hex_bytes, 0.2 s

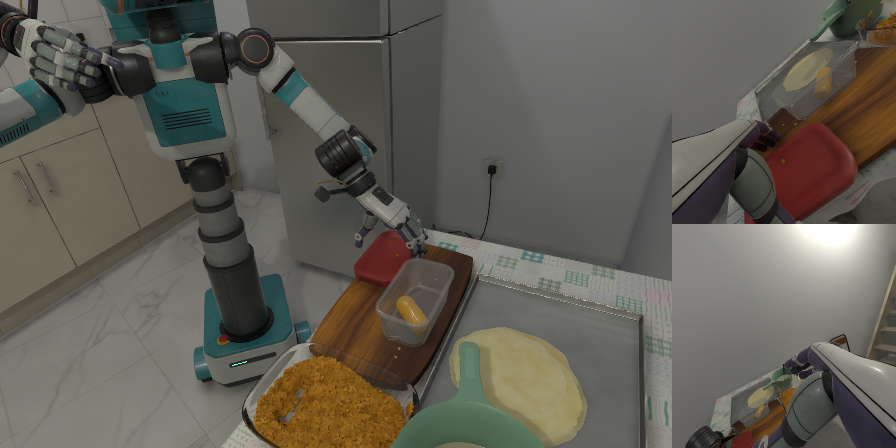R -365 94 677, 85 51 11, 22 -17 -96, 93, tips 15 -10 122, 21 103 119, 4 105 123, -13 105 119, -28 101 98. L 62 499 694, 1 100 -1, -86 1 51, 93, tips 15 20 117, 21 -109 115, 4 -111 120, -13 -111 116, -29 -107 94. Camera 538, -5 52 85, 100 9 0

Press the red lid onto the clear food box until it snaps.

8008008008008008000008008008008008008008008008008008008008008008008007FE83B7ED7F58050008007A483080085A83680085882180185D83080084B83F
